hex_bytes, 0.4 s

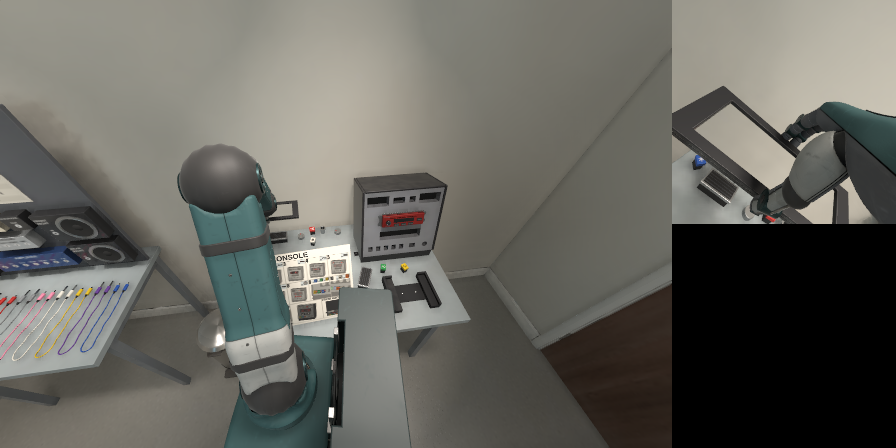R -269 578 661, -12 96 27, -17 -29 94, 74, tips 15 3 125, 21 91 126, 4 92 125. Base. Head -86 45. Camera 902, 0 70 71, 100 0 0

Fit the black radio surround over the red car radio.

8356FB3CF6947FF7DC62D800800800800800800800800800800800800800800
